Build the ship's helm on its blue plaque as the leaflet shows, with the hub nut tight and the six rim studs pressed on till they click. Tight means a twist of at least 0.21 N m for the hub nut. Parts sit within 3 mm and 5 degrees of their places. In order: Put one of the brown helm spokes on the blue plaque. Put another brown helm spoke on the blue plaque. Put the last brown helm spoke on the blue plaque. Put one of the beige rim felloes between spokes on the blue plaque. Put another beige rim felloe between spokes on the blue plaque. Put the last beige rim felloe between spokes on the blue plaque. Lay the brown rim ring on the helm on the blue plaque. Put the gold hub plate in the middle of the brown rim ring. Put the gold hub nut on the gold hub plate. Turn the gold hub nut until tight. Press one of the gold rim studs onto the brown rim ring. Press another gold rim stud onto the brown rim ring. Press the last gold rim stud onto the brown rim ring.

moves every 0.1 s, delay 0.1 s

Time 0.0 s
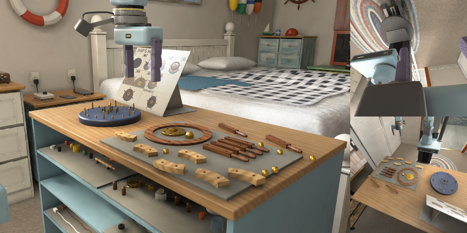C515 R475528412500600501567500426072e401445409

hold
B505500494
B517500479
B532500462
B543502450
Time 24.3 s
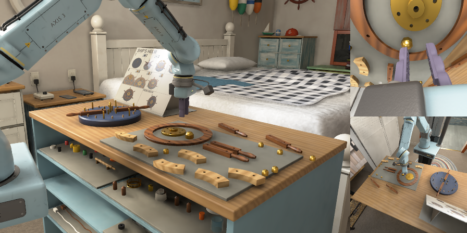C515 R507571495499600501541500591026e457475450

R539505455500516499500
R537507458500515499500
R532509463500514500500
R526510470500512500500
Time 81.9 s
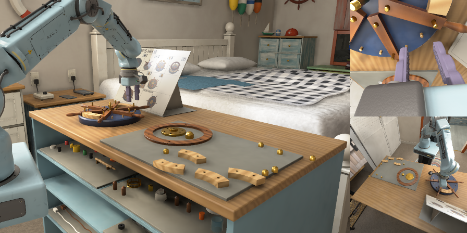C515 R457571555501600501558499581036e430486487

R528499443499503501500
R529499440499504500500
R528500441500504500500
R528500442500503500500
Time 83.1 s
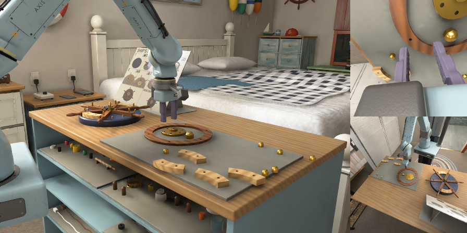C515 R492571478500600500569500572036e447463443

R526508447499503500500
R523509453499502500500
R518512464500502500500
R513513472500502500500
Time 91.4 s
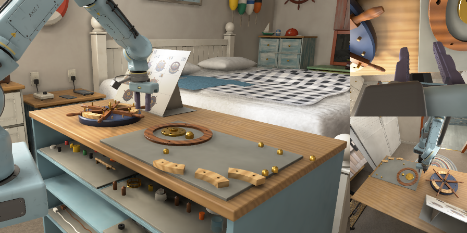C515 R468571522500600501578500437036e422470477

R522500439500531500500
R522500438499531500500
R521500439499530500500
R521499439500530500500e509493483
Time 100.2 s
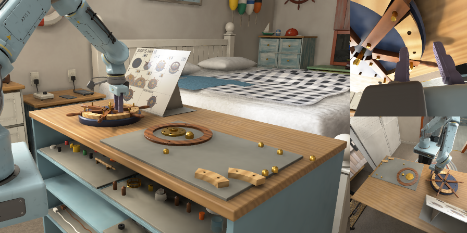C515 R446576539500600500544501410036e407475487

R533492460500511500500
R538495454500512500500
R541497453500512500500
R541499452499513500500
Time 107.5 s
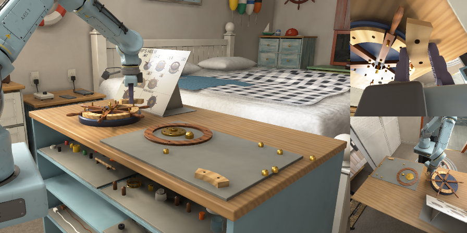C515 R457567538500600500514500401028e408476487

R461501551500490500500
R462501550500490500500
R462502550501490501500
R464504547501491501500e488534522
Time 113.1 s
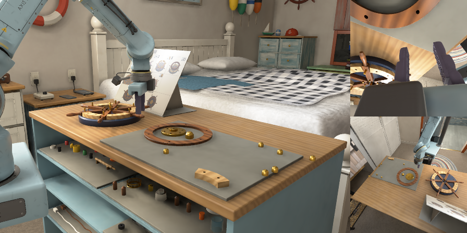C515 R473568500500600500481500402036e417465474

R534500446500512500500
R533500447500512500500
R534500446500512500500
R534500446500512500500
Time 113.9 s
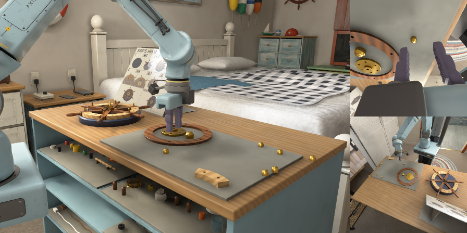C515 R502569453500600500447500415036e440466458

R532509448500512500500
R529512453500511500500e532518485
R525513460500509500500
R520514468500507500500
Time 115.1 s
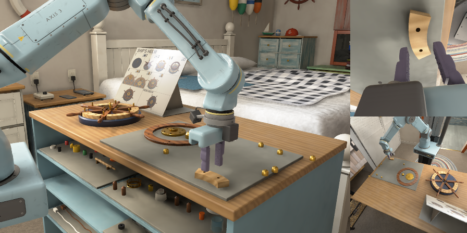C515 R522580420500600500426500432036e463480445

R499511499
R500514500
R500514500
R500511500
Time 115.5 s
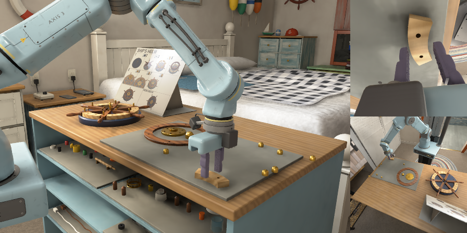C515 R522585419500600500426500432036e465482445

R500507500
R500503500
hold
hold
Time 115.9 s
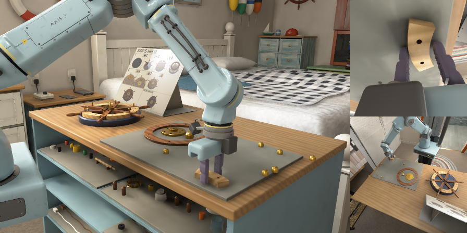C515 R522587419500600500426500432036e466483445

R500500500500500500464
hold
hold
hold
R500499500
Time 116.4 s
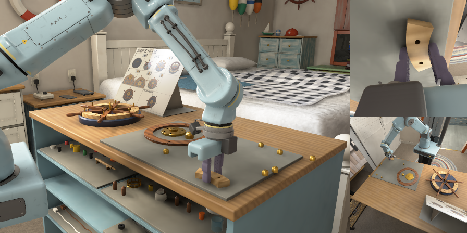C515 R522587419500600500426500432029e466483445

R500492501
R498485502500499500500
R493480508500496500500
R487479516500492501500
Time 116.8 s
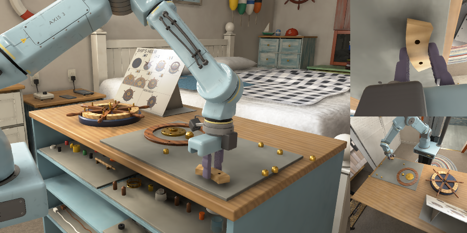C515 R522584420500600500427500432028e465481445

R478478527500487501500
R470479536500483500500
R465482542500481500500
R462485546500479500500
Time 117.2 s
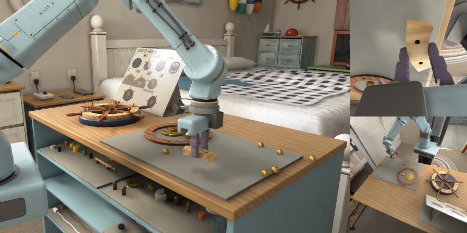C515 R513575431500600500440500420028e454471449

R462489546500478501500
R461491547500477501500e465484512
R460493548500477501500e466486512
R460494547500478500500e468488510
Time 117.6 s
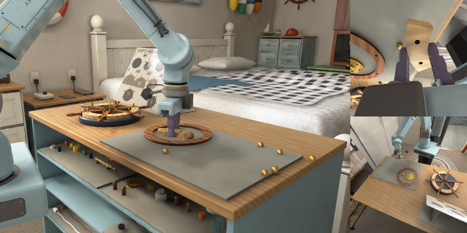C515 R496569451500600500470500405028e438462454

R461495547500477500500e470490509
R461496547500477500500e473493509
R460498548500477501500e474495509
R460499547501478501500e477497510
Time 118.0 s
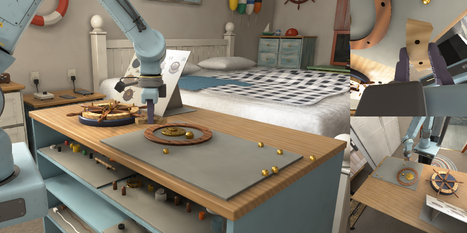C515 R479567472500600499505499400028e425458459

R460500547501478500500
R460500548500477500500
R461501547500477500500
R461501547500478500500
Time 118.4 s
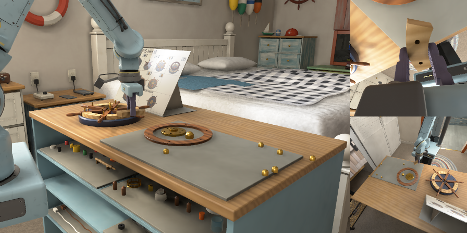C515 R462567493500600500538500408028e415457464

R460500547500478501500
R460500547500477501500
R460500547501477500500
R460501548501477500500
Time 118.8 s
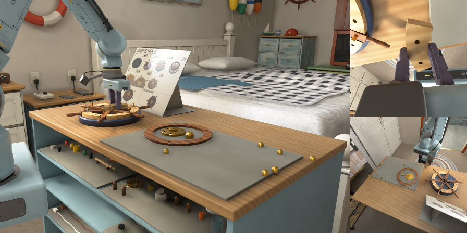C515 R445567514500600499567500426028e407460470

R461500547500478500500
R460501547500478500500
R459501548500477500500
R461503547500478501500e485520523
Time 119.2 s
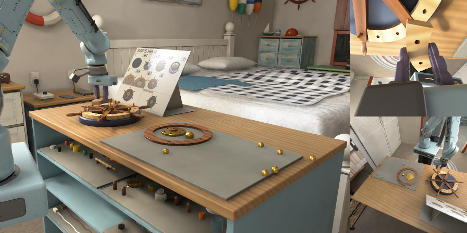C515 R428567535500600499588499453028e401465478

R465505542501480501500
R469507536501483500500
R476509528500487500500
R482511522500489500500
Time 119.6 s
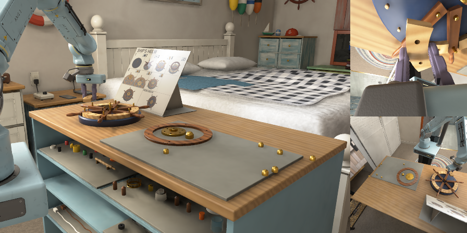C515 R412569554500600500598500483028e396474488

R488510515501493500500
R494508507501497500500
R498505503
hold
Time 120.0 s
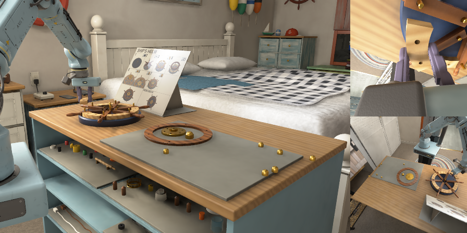C515 R406573561500600500600500494028e394480493

hold
hold
R500505499500499500500
R501510498
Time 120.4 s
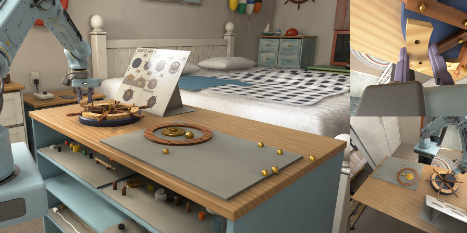C515 R406574561500600500600500494028e394480493

R501512499501500500500
R500511500
R499509500
R500507500
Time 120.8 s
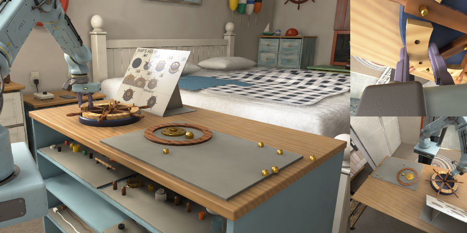C515 R407579561500600501600500495028e394482494

R500506500
R500506500
R500506500
R500505500
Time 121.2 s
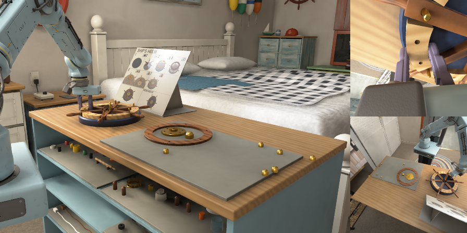C515 R406582561500600501600500495028e395483495

hold
hold
R500500500500500500515
R500500500500500500508
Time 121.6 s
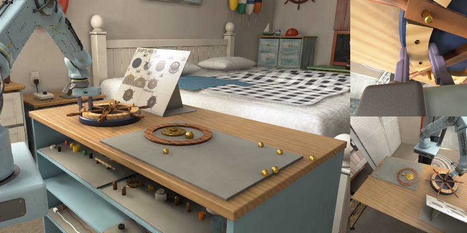C515 R406582561500600501600500495028e395484496

hold
hold
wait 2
R499498499
R499491499
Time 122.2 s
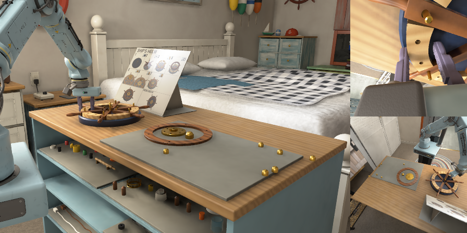C515 R406582561500600501600500495036e395484496

R500485499
R504483498
R510485494499501500500
R520486486500502500500
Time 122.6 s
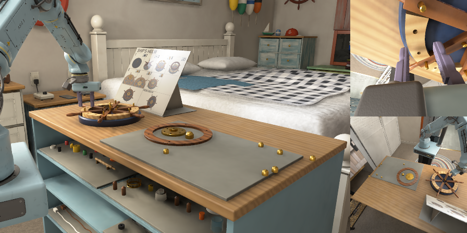C515 R407576560500600501600500494036e395481494

R530489478500503501500
R540492471500504501500
R547495467499505500500
R551497464499505500500
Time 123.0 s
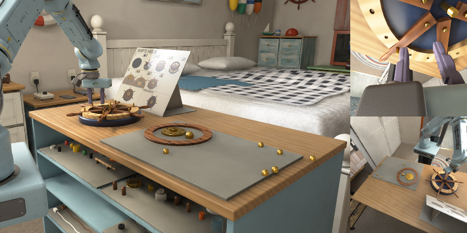C515 R422572549500600501599500489036e401474487

R552499463500505500500
R552500463500506500500e524491484
R551501463499506500500
R551503463499505500500
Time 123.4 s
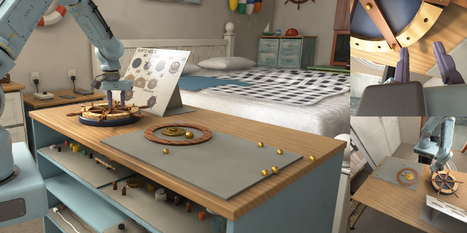C515 R444572533500600501598500481036e413469480

R551506464500505500500
R546509467500505500500
R540511471499504500500
R533512477500503500500
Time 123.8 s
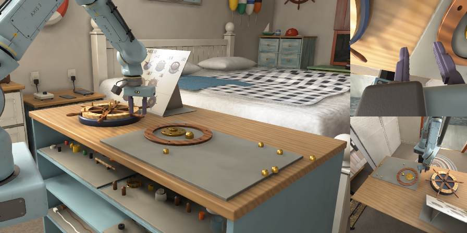C515 R465575517500600500596501473036e425468473

R525513483500503499500
R515512489
R507510495
R502506498
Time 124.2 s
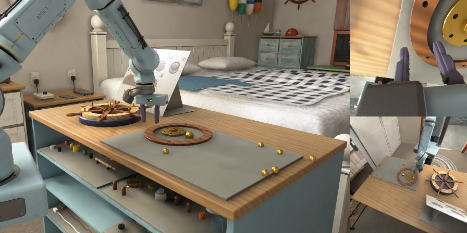C515 R474580511500600500596500470036e433471472

hold
hold
hold
R500504500500501501500
R500509500
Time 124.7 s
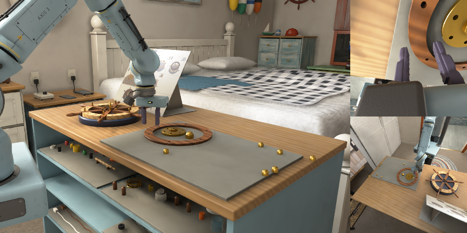C515 R474581510500600500595500470036e433472472

R500512500
R500512500
R500509500
R500506501
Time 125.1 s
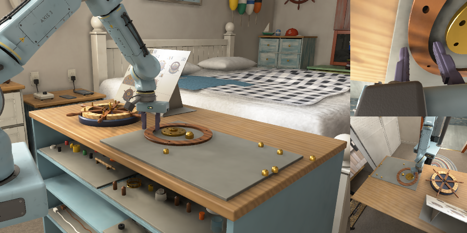C515 R474586510499600500595500470036e435474474

R500503501
hold
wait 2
R500500500500500500464
hold
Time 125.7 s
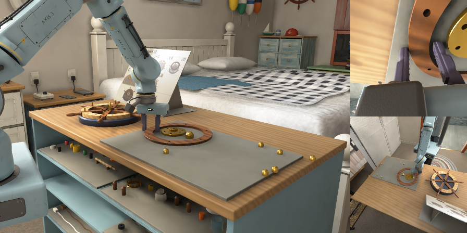C515 R474587511499600500595500470036e436476474

hold
hold
hold
hold
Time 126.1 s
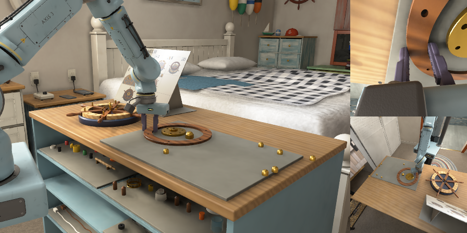C515 R474587511500600500595500469028e436475474

R500496500
R499489500
R496481503
R489476508500499500500
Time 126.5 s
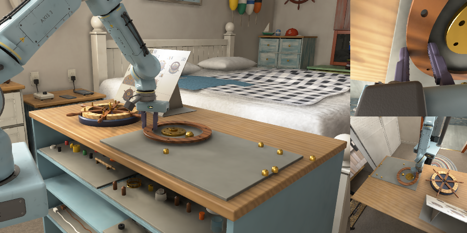C515 R474584511499600500595501469028e435474473

R480475515500497499500
R470476522500496499500
R460478529500496500500e468491507
R455481533500495500500
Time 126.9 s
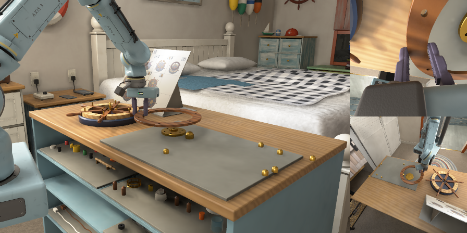C515 R464574519500600500596500474028e427469472

R452486535499495500500
R452489535500495499500
R450492536500495500500
R450493536500495500500
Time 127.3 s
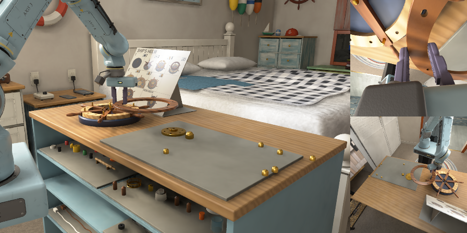C515 R443568534500600500598500481028e414467477

R452496535500495500500
R451498535500495500500
R454501533500495499500
R459504529500495499500
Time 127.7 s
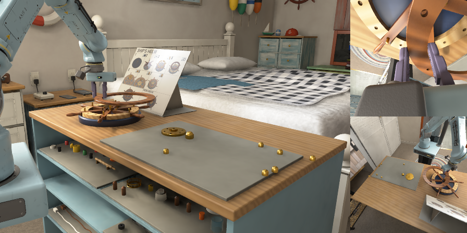C515 R422566550500600500599500488028e403471484

R466507524501496500500
R473510519
R482510513500498500500
R491510508
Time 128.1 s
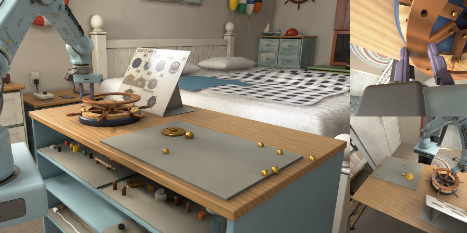C515 R408570560500600500600500493028e396477490

R496507503
R499503501
R500500500
hold
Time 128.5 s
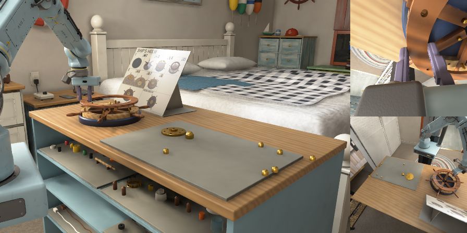C515 R406572561500600500600500494028e395480493

hold
R501503499
R501506499
R501507499
R500506500
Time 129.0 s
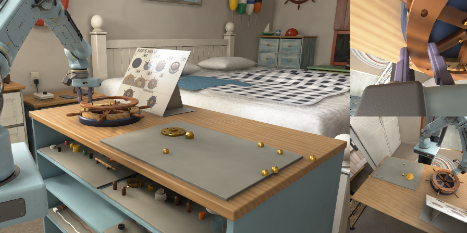C515 R407574561500600500600500494028e395480493

R500505500
R500504500
R500505500
R500506500
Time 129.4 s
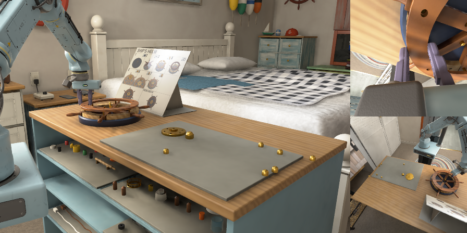C515 R407576561500600499600500494028e395481494

R500507500
R500506500
R500505500
R500503500
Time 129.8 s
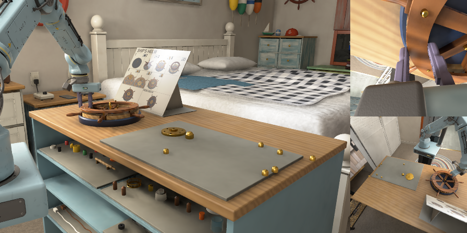C515 R406579561500600500600500494028e395483495

R500502500
hold
hold
R500501500500500500515
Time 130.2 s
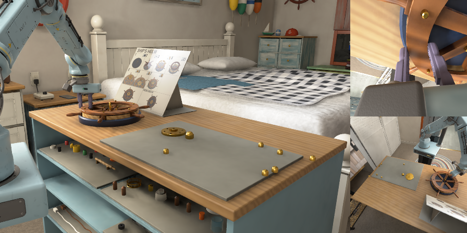C515 R406579561500600500600500494028e395483495

R500501500500500500507
hold
hold
R500499500
R499498500
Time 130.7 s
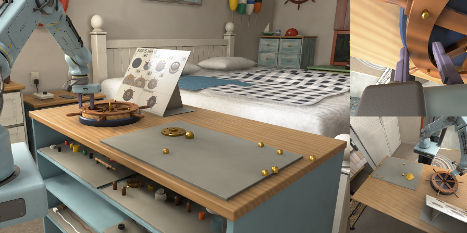C515 R406579561500600500600500494035e395483495

R499494500
R499488500
R504484497500501500500
R511484493500502500500
